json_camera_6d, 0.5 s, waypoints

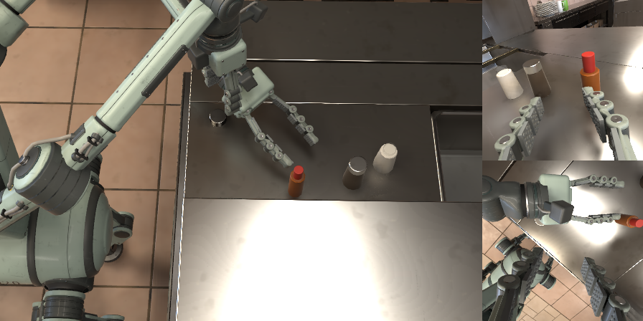R -32 -116 1136, 1 44 90, 51 77 -38, 54. L 103 -25 1264, 66 75 -3, -72 62 -30, 55. Camera 1182, 0 -44 -90
{"right": {"position": [-0.032, -0.116, 1.136], "rotation": [0.859, -0.462, 0.219, 0.512, 0.771, -0.379], "gripper": 0.054}, "left": {"position": [0.103, -0.025, 1.264], "rotation": [0.210, -0.221, -0.952, -0.722, 0.622, -0.303], "gripper": 0.055}}

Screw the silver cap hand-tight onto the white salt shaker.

{"right": {"position": [-0.036, -0.115, 1.182], "rotation": [0.158, -0.885, 0.438, 0.987, 0.140, -0.074], "gripper": 0.054}, "left": {"position": [0.217, -0.053, 1.279], "rotation": [0.157, -0.202, -0.967, -0.825, 0.512, -0.240], "gripper": 0.055}}
